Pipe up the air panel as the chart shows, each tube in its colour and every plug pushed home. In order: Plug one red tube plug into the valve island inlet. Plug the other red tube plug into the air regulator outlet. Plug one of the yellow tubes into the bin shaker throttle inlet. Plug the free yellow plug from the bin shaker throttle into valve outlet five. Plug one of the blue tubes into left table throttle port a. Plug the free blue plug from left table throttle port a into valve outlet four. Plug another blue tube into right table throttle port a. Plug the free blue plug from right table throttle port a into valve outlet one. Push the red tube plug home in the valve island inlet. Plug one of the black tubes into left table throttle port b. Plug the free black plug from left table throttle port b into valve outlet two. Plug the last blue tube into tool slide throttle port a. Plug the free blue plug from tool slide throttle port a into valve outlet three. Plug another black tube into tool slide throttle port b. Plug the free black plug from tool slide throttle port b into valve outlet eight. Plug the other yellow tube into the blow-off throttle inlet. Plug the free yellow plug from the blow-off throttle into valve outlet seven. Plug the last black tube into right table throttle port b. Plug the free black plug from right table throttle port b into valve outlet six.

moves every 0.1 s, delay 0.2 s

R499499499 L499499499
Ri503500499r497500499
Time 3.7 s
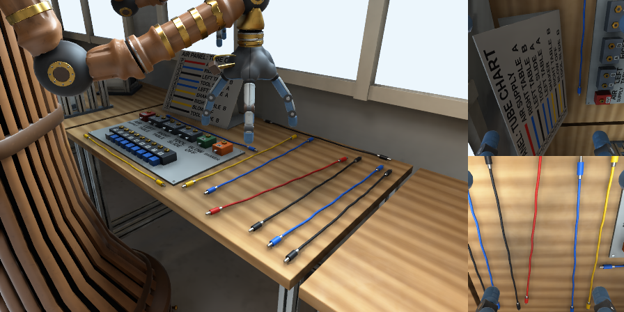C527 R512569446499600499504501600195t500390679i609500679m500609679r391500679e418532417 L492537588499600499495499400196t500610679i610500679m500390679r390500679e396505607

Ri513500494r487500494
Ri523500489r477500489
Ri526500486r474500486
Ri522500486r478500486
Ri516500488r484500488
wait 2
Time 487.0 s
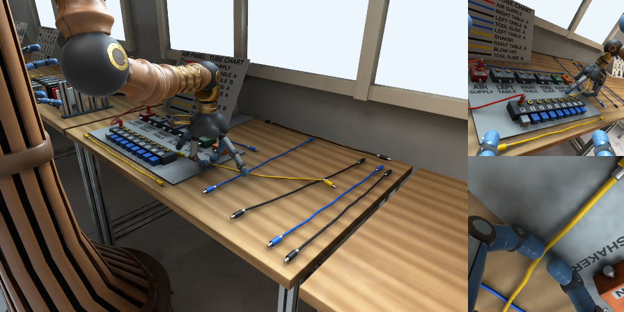C527 R483621486499600500564501577016t500481661i646500657m500517661r355500658e444526394 L337564543598498518504405468196t500610679i610500679m500391679r391500679e287495455

Rt500502501m500499501
hold
hold
hold
R494499502500501500500
R489498505500503500500
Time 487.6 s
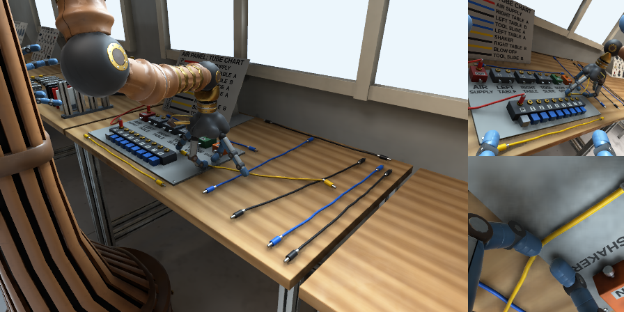C527 R483621486499600500564501577021t500480663i646500658m500520663r354500657e444526394 L337564543598498518504405468196t500610679i610500679m500391679r391500679e287495455

R484497508500504499500
R480498511500504500500e497503503
R480500515500503500500
R482502518500503500500
R485502516
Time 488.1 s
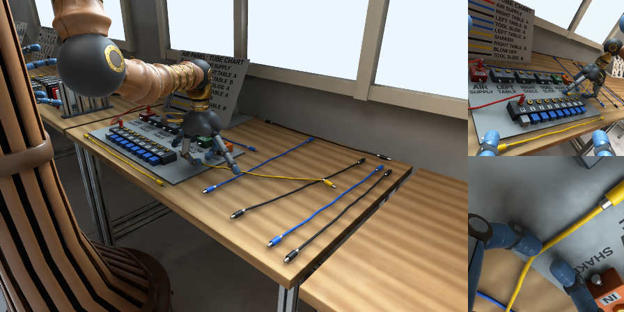C527 R476620489500600500568500574021t500480663i646500658m500520663r354500658e442526395 L337564543598498518504405468196t500610679i610500679m500391679r391500679e287495455

R488502512500501500500
R490502510
R492502507
R496501505
R498501503
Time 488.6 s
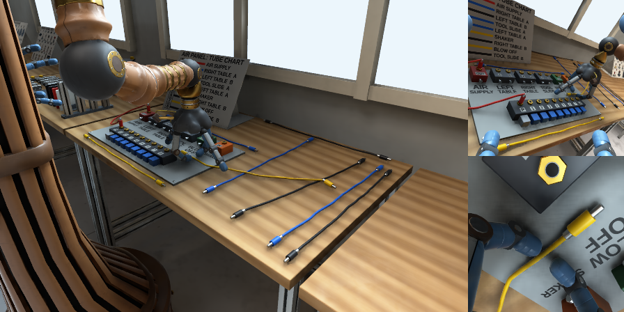C527 R468621497500600500570500571021t500480663i646500658m500520663r354500658e440529400 L337564543598498518504405468196t500610679i610500679m500391679r391500679e287495455

hold
hold
hold
Rt500505500m500495500
hold
Rt500505500m500495500
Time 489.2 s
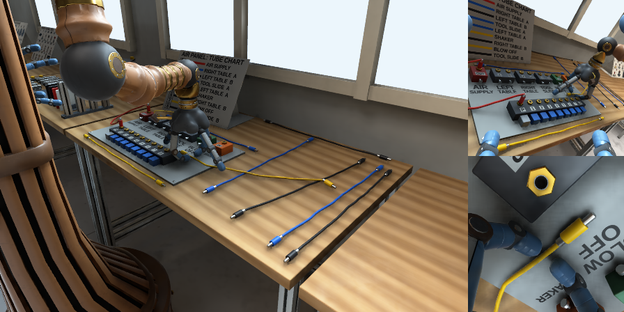C527 R467622498500600500570500571020t500480663i646500658m500520663r354500658e439530401 L337564543598498518504405468196t500610679i610500679m500391679r391500679e287495455

Rt500505500m500495500
Rt500505500m500495500
Rt500505500m500495500
Rt500505500m500494500
Rt500505500m500494500
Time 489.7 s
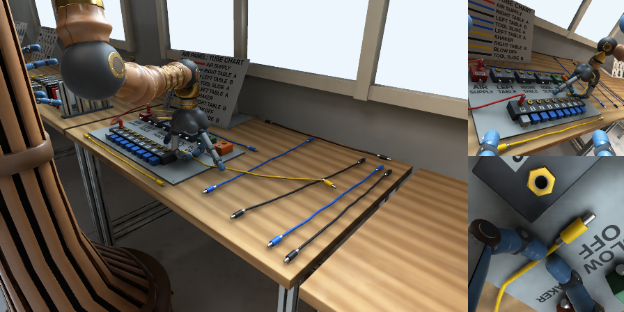C527 R467622498500600500570500571004t500489663i646500658m500512663r354500658e439530401 L337564543598498518504405468196t500610679i610500679m500391679r391500679e287495455

Rt500505499m500493500
Rt500507499m500494499
Rt500504496i499500501m500494495r501500501
R499500500t500507494i493500506m500491492r505500504
Rm500490493r508500507
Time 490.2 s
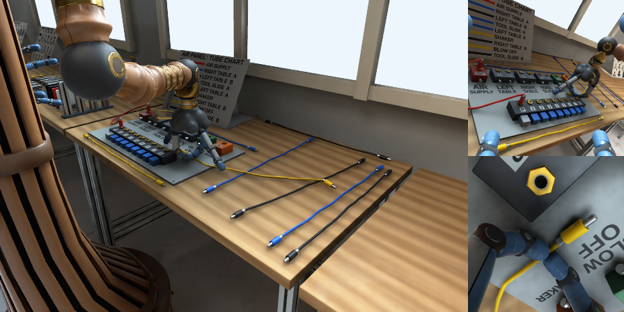C527 R467621498500600500570500571000t500491666i646500658m500510667r354500658e439530401 L337564543598498518504405468196t500610679i610500679m500391679r391500679e287495455

Ri492500506r508500507
Ri492500506r508500506
Ri492500506r507500505
Ri492500505
Ri492500505r506500504
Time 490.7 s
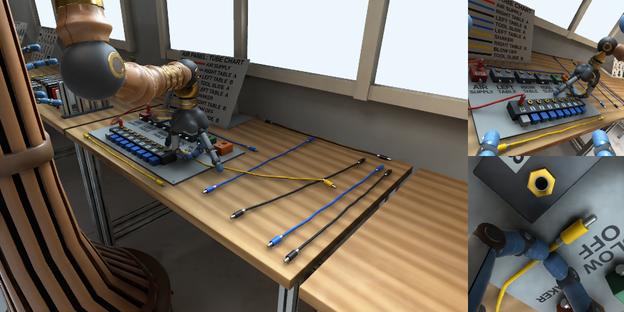C527 R467622498500600500570500571000t500491666i636500666m500509666r364500666e439529401 L337564543598498518504405468196t500610679i610500679m500391679r391500679e287495455

R500501501i492500505r507500504
Ri492500505
R500501500499500500500i492500505r505500503
Rr505500503
Ri493500504r505500503
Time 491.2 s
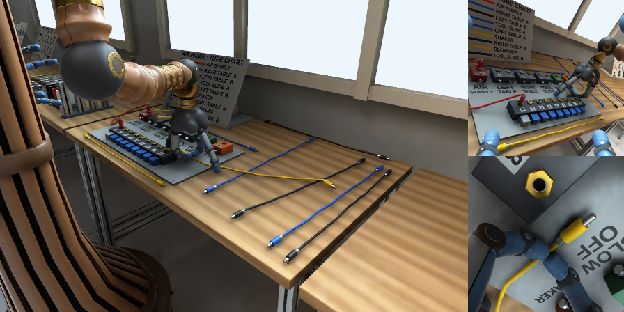C527 R467621498499600501570500572000t500491666i630500670m500509666r373500672e439529401 L337564543598498518504405468196t500610679i610500679m500391679r391500679e287495455

Rr503500501
R501500499
R501499499i493500504r502500500
R501497499i493500504e504499500
R501494500
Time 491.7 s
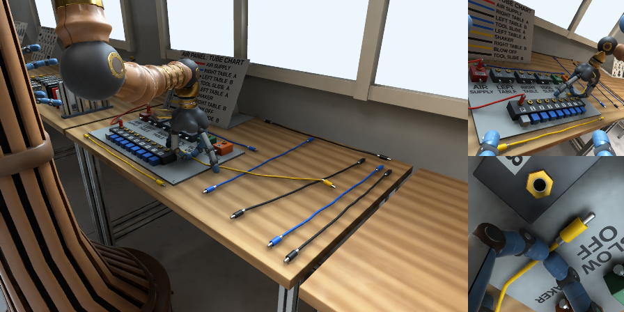C527 R466621498499600501570500572000t500491666i628500671m500509666r378500674e439530401 L337564543598498518504405468196t500610679i610500679m500391679r391500679e287495455

R501492500
R500490500
R500488500
R500487500i499500500
R500486500
